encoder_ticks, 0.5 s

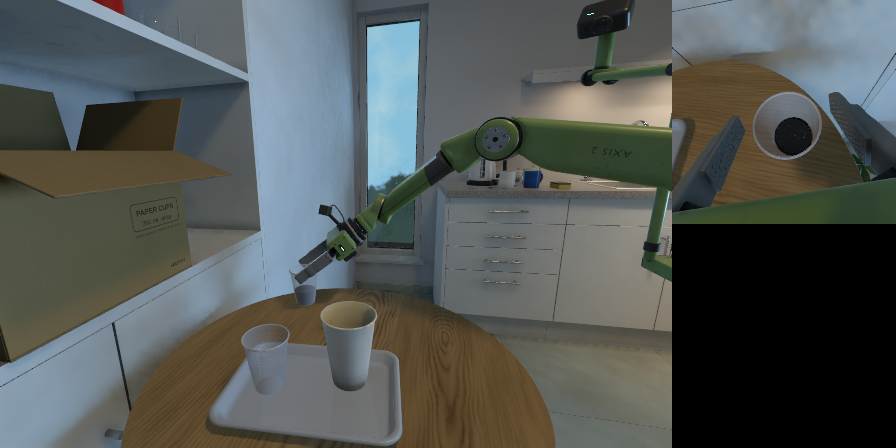R joints 26 74 53 70 38 66, 685 -193 865, 78 21 -59, 26 -97 0, 94. Camera 439 469 1130, 23 -95 -22, -97 -23 -3
2341,2889,2656,2845,2476,2794,94

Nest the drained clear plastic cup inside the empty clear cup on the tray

2341,2889,2656,2845,2476,2794,63
